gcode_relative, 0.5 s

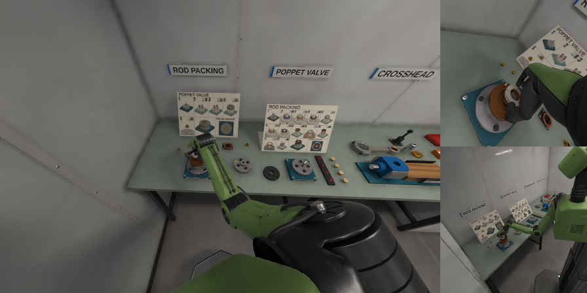R 623 -135 121, 0 0 -100, 100 6 0, 27, tips 16 19 107, 16 77 108, 6 45 63, -10 44 55. Base. Head -26 49. Camera 120 -33 757, 59 -29 -75, -44 -90 0

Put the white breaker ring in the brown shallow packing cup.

G91 G1 X-0.9 Y1.4 Z-3.4 A-0.1 B-0.3 C0.3 S12.3
